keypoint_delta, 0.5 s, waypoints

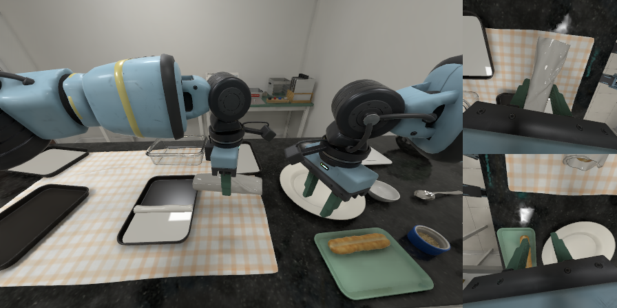R 190 282 220, 1 100 0, -31 0 95, 44. L -9 279 272, 0 100 0, -10 0 -99, 40. Base. Head 0 35. Camera 405, 0 57 82, 100 0 0

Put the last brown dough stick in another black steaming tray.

R500500501 L500500500500500505499500496 B500479500
